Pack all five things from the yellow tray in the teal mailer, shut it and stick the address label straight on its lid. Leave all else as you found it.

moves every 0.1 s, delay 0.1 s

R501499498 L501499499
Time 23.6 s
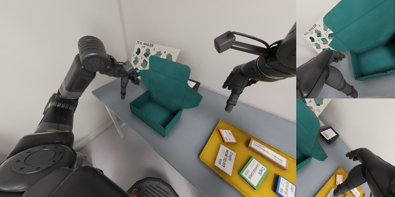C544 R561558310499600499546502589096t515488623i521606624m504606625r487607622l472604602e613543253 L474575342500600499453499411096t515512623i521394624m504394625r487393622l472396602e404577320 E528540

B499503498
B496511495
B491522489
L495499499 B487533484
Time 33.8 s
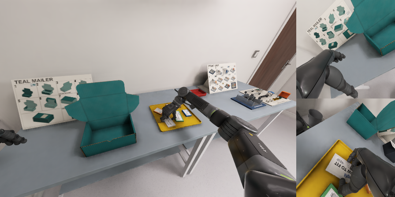C533 R536627372503600500406503465033t515513610i515579610m506544572r490540564l478540558e589580317 L399579286501600499534499406096t515512623i521394624m504394625r487393622l472396602e368581219 E480529

R501497500m501500497r500501498l500500498
R501493500
R501488499
R501482498t501505499i501496499m500500498r500501498l501500499
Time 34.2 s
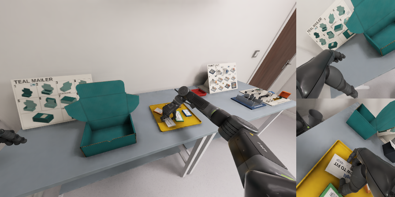C533 R536625372503600500406503465032t515514611i515578610m507544569r490541562l478540556e590580316 L399579286501600499534499406096t515512623i521394624m504394625r487393622l472396602e368581219 E480529

R500478498i501495499l501501498e502489501
R500476499t501506499i501495498m500501498r500501498e501488502
R500477500t500507499i500494498m500501498r499501498l500501498e500489502
R500484500t500508499i500493498m500500497r499501498
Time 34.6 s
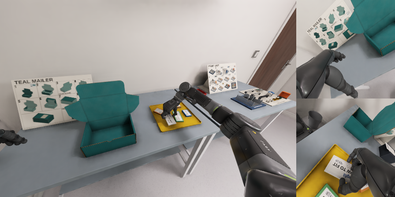C533 R536617372503600500406503465033t516514611i516578610m507544567r490542559l479541554e590577317 L398579286501600499534499406096t515512623i521394624m504394625r487393622l472396602e368581219 E480529

R500491499i501493498m500500497r500501498l500501498
hold
hold
hold
R492489492500503501500m500501499r499500499l500500499
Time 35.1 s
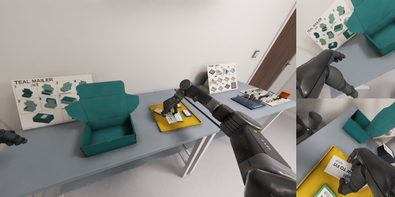C533 R536614372503600500406503465033t515514611i516578610m507544564r490543557l478542552e590575317 L398579286501600499534499406096t515512623i521394624m504394625r487393622l472396602e368581219 E480529

R481478485500507501500
R469471477500511501500
R460472472500513501500
R455477469500514501500
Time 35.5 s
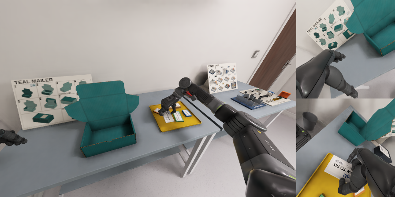C533 R529608367502600500404502473033t515514611i516578610m507545563r489543556l478542551e593574316 L398579286501600499534499406096t515512623i521394624m504394625r487393622l472396602e368581219 E480529

R452483468500514501500e500496501
R452488465500514500500
R451490463500514500500
R451490463500513501500
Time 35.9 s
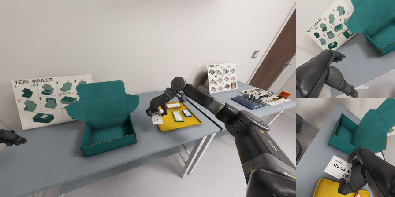C533 R513601357502600500401502490033t515514611i516578610m507545563r489543556l478542551e593573316 L398579286501600499534499406096t515512623i521394624m504394625r487393622l472396602e368581219 E480529

R451490464499513501500
R450491467499514501500
R447492472500515501500e465494517
R443495480500515501500e455493518
